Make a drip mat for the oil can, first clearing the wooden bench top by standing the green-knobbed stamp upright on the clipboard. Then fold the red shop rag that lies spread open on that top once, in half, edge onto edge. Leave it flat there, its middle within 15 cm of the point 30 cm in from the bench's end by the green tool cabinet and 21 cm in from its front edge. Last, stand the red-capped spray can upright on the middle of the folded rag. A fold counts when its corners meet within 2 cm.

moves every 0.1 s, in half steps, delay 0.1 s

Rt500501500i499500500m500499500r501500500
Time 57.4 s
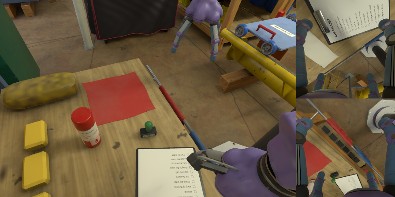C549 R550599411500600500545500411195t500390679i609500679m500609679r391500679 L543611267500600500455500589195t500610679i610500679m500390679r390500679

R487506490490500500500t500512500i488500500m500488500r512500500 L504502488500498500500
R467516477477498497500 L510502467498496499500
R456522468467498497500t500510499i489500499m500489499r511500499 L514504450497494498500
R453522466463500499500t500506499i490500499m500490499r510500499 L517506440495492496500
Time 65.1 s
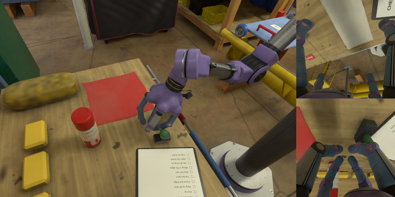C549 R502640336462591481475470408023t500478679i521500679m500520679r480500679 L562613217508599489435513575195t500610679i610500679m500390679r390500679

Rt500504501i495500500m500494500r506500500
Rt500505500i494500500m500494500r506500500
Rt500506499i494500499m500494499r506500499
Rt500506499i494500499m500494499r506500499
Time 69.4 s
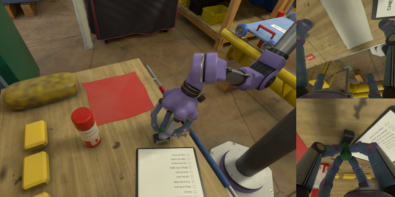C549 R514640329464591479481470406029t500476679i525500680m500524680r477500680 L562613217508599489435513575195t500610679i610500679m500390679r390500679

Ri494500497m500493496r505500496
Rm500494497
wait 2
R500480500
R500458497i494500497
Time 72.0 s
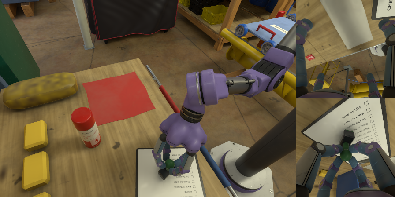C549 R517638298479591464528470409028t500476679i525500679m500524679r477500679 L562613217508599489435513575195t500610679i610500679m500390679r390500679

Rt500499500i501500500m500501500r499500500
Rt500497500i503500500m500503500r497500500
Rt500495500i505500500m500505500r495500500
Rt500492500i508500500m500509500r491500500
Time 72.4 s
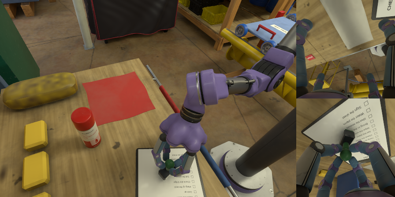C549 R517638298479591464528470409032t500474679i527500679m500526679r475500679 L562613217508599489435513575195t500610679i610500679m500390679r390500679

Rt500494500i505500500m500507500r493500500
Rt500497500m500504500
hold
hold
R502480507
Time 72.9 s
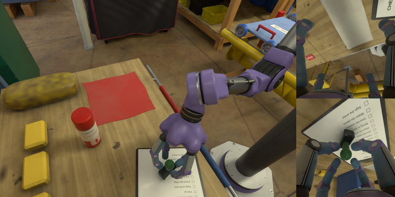C549 R517638298478591464528470409046t500467679i533500679m500533679r467500679 L562613217508599489435513575195t500610679i610500679m500390679r390500679

R507456513
R513430523
R512418533500502500500
R502422558500510500500
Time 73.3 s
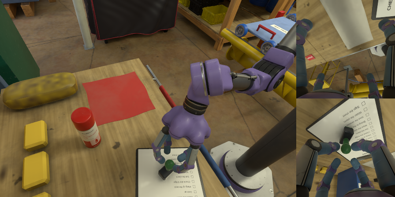C549 R519628301478590464528470409046t500467679i533500679m500533679r467500679 L562614217508599489435513575195t500610679i610500679m500390679r390500679

R492440581501520498500
R483466599500530497500
R475486605500534497500
R471496610501536498500
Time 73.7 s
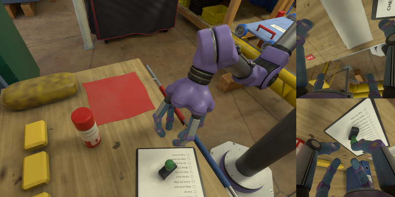C549 R517617319472590467513470406046t500467679i533500679m500533679r467500679 L562613217508599489435513575195t500610679i610500679m500390679r390500679

R470498609501536498500
R470500609501534498500
R468504608501532498500
R467508606502528497500
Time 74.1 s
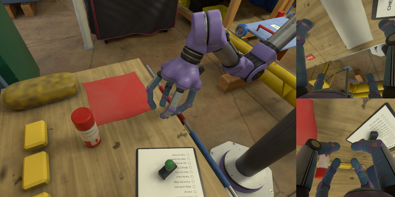C549 R512616339466590474491470405046t500467679i533500679m500533679r467500679 L562613217508599489435513575195t500610679i610500679m500390679r390500679

R467512606504524495500
R464516607504520495500
R462518605504516495500
R460522601502512494500
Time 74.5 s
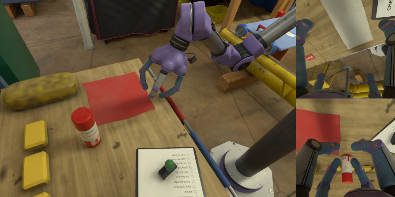C549 R504619365464592483472472408046t500467679i533500679m500533679r467500679 L562613217508599489435513575195t500610679i610500679m500390679r390500679

R460526601503510492500
R459532600505506491500
R457534599505502491500
R457534599503500492500
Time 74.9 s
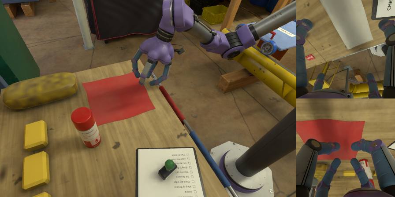C549 R497624384468594487465476409046t500467679i533500679m500533679r467500679 L562613217508599489435513575195t500610679i610500679m500390679r390500679

R457534599503500492500
R459536597503500492500
R460536596505500491500
R462532590505500494500
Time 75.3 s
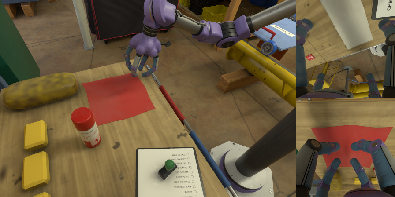C549 R488632405475596489464480409046t500467679i533500679m500533679r467500679 L562613217508599489435513575195t500610679i610500679m500390679r390500679

R466528578504502495500
R474520559504502495500
R483514538
R491506518
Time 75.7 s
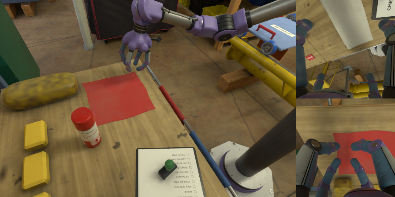C549 R481638422481598491462484409046t500467679i533500679m500533679r467500679 L562613217508599489435513575195t500610679i610500679m500390679r390500679

R498502506502500501500
hold
hold
hold
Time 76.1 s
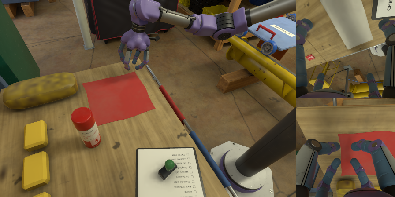C549 R480639424481598492462485409046t500467679i533500679m500533679r467500679 L562614217508599489435513575195t500610679i610500679m500390679r390500679

R497516498
R494530495
R492542494
R492542494
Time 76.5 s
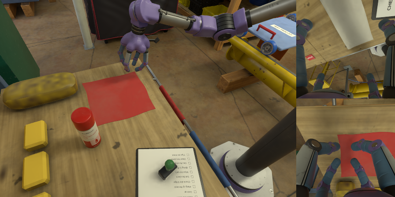C549 R480642424481598492462485409046t500467679i533500679m500533679r467500679 L562613217508599489435513575195t500610679i610500679m500390679r390500679

R495538493
R497530498
R499524502
R500520500
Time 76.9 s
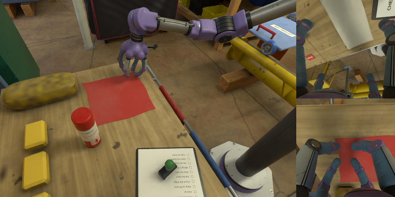C549 R478651423481598492462485409046t500467679i533500679m500533679r467500679 L562613217508599489435513575195t500610679i610500679m500390679r390500679

R500512500
hold
hold
R507506495t500504500i495500500m500495500r505500500
R512508492
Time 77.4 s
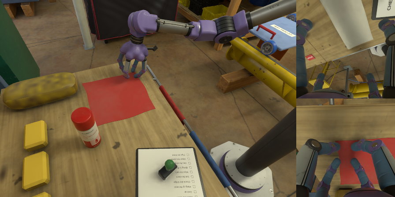C549 R478652423481598493462486409045t500468678i532500679m500533679r467500679 L562613217508599489435513575195t500610679i610500679m500390679r390500679

R516508492t500504500m500494500r505500500
R516506492t500503501i496500501m500494500r505500500
R515506494t500502501i497500501m500494500r505500500
R515508494t500503501i497500501m500494500r505500500
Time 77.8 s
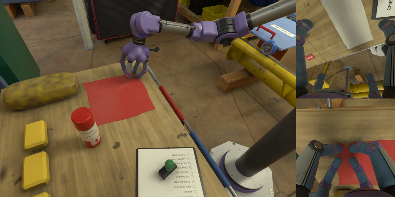C549 R481652421480598493462486409031t500475678i524500678m500526679r474500679 L562613217508599489435513575195t500610679i610500679m500390679r390500679

Rt500503501i496500501m500494500r506500500
Rt500503501i497500501m500494499r506500500
Rt500503501i496500501m500494500r506500500
Rt500504500i495500500m500494499r506500499
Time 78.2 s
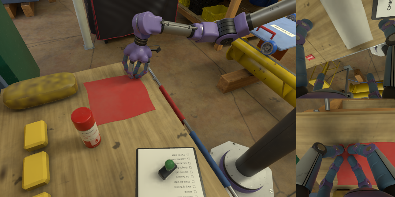C549 R482652421480598493462486409018t500481678i519501679m500519679r480500679 L562613217508599489435513575195t500610679i610500679m500390679r390500679

Rt500504501m500494500r506500500
R501506498t500504501i495499501m500494500r506500500
Rt500503501i496499501m500495500r505500500
Rt500504500i495499500m500494499r506500499
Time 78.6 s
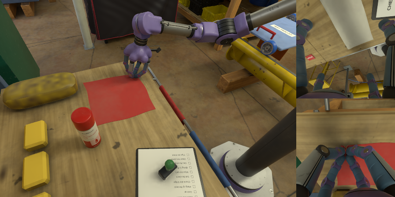C549 R483652421480598493462486409008t500486679i514501679m500513680r486500680 L562613217508599489435513575195t500610679i610500679m500390679r390500679

Rt500506499i498499499m500492500r507500499
Rt500507499m500491501r508500500
Rt500502499m500490499r509500501
Rt500503498i496498498r510500498
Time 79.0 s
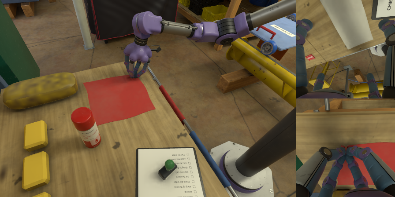C549 R483652421480598493462486409003t500488681i514502680m500511684r489500682 L562613217508599489435513575195t500610679i610500679m500390679r390500679

Rt500515491i478498488m500473485r524500484
Rt500527482i462499473m500456469r539501467
Rt500535474i453499460m499446454r548501453
Rr548501455
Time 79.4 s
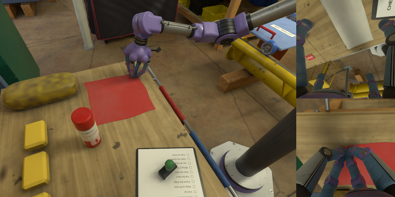C549 R483652421480598493462486409000t500489679i512501680m501508683r492499681 L562613217508599489435513575195t500610679i610500679m500390679r390500679

R495494493499500502500
R487476487498500503500r547501457
R479456475498500506500i455499462m499448456r546501458
R475444467498500506500t500528480i461499470m499455465r540501466
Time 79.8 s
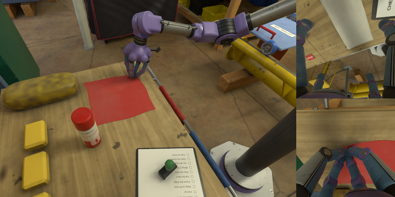C549 R481649419479597492462484409000t500489679i512501679m501507683r492499681 L562614217508599489435513575195t500610679i610500679m500390679r390500679

R475442457499500504500t500523485i468499478m499463474r533501475
R479446450498500503500t500518490i476499485m499471482r526501482
R484450444499500502500r526501482
R489454440
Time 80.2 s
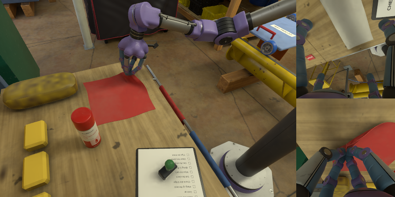C549 R476638410476597490463481409000t500489680i512502680m501508683r491499681 L562613217508599489435513575195t500610679i610500679m500390679r390500679

R500460436i475498484
R514466434
R529476434
R540486437t500518489i474498484m499469481
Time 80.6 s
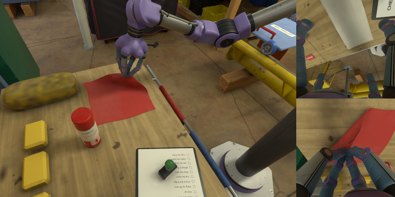C549 R477629396476596490463482409000t500489680i512502680m501508683r491499681 L562613217508599489435513575195t500610679i610500679m500390679r390500679

R544500441t500522486i470498479m499464476r532501477
R548512443t500525483i465498475m499459471r536501472
R551528449t500528480i461498470m499455466r540501467
R549538455t500531478i458498466m499451461r544501463
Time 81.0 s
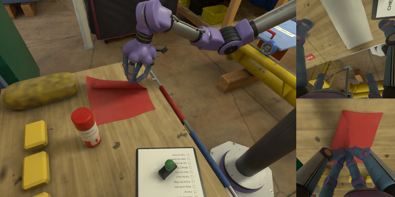C549 R486630384475596491463482409000t500489680i512502680m501508683r491499681 L562613217508599489435513575195t500610679i610500679m500390679r390500679

R547544460t500532476i456498463m499449458r545500460
R542544467t500526482i463498472m499456468r538500469
R538542471t500521487i470498480m499465477r531500478
R533542478t500517490i476498485m499470482r526501483
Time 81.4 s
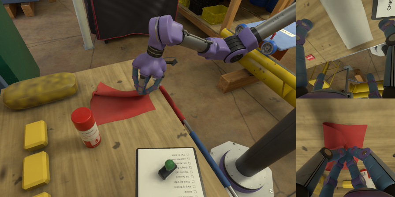C549 R496639376475596491463482409000t500489680i512502679m501508683r491499681 L562613217508599489435513575195t500610679i610500679m500390679r390500679

R532542482
R531542484
R528536484i475498484
R524532489
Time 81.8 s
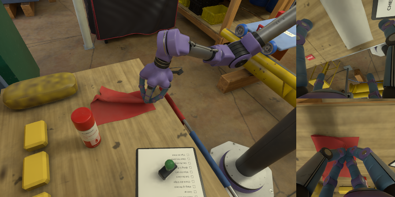C549 R502648371476597490463482409000t500489680i512502680m501509683r491500681 L562613217508599489435513575195t500610679i610500679m500390679r390500679

R515518494
hold
hold
R500502500
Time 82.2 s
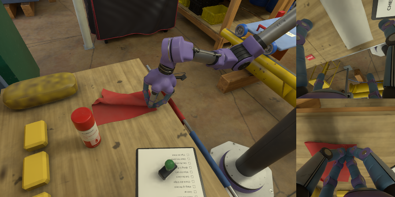C549 R505651370476597490463482409000t500489680i512502680m501509683r491500681 L562613217508599489435513575195t500610679i610500679m500390679r390500679

hold
hold
Rt500512492i481498488m499477486r520500486
Rt500496498i499498495m499499495r499500495
Rt500483499i516498499m499519498r478501500
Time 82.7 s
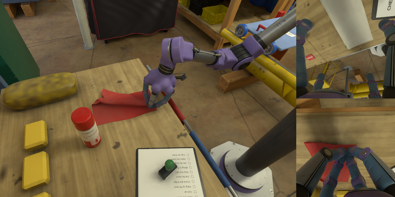C549 R505651370476597490463482409000t500489680i513502680m501509683r491499681 L562613217508599489435513575195t500610679i610500679m500390679r390500679

Rt500481501i520498500m499522496r477501499
Rt500482501i519500502m500522499
Rt500492500i510500501
Rt500495499i503500500m500506500
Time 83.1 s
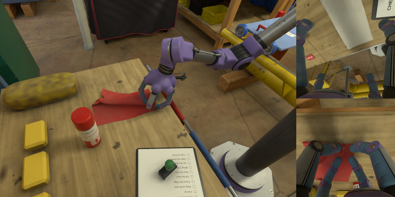C549 R505651370476597490463482409041t500469679i531500679m500529679r469500679 L562613217508599489435513575195t500610679i610500679m500390679r390500679

Rr499500500
R500500500t500498500
Rt500498501
Rt500502499i495500498m500494498r506500498
Rt500507497i488500495m500488495r513500495
Rt500511495i483500492m500483492r517500492
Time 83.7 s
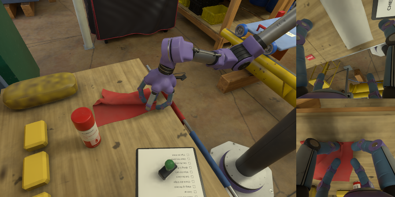C549 R505651370476597490463482409043t500467678i530500678m500530678r470500678 L562613217508599489435513575195t500610679i610500679m500390679r390500679

Rt500508497i488500495m500488495r512500494
Rt500495504i511500505m500511505r489500505
Ri515500507
R500486500
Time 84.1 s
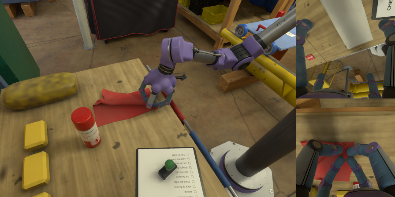C549 R505651370476597490463482409025t500474675i520500674m500519674r481500673 L562613217508599489435513575195t500610679i610500679m500390679r390500679

R500466500
R485448503499500502500t500499500r498500500
R461438507499502504500
R434450516497504508500
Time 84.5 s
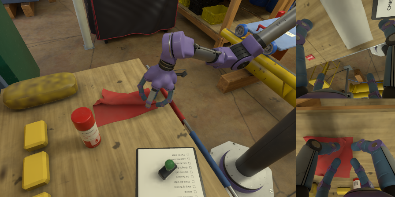C549 R503643371475596490463481409045t500468679i532500679m500532679r468500679 L562613217508599489435513575195t500610679i610500679m500390679r390500679

R410474520497504510500
R396494525496504512500
R392498524495504516500
R392496527495506516500
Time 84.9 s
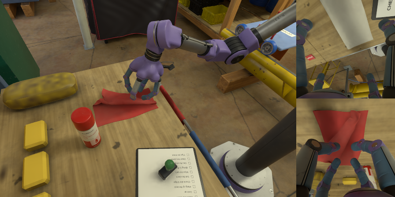C549 R486638374470595489462477410045t500467679i532500679m500532679r467500679 L562613217508599489435513575195t500610679i610500679m500390679r390500679

R393496525495506516500
R392498527496506518500
R392498527496504518500
R400498523496504518500
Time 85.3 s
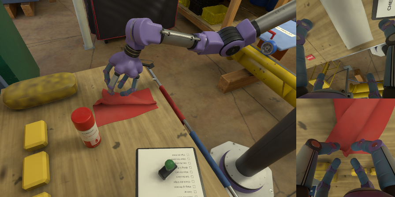C549 R461637381459590486461469413045t500467679i532500679m500532679r467500679 L562613217508599489435513575195t500610679i610500679m500390679r390500679

R415498520496504515500
R432500515497504513500
R447498512498504512500
R464500507
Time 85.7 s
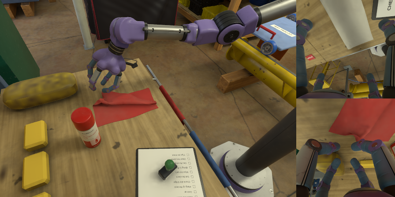C549 R444637384451586485462464415045t500467679i532500679m500532679r467500679 L562613217508599489435513575195t500610679i610500679m500390679r390500679

R482500504
hold
hold
hold
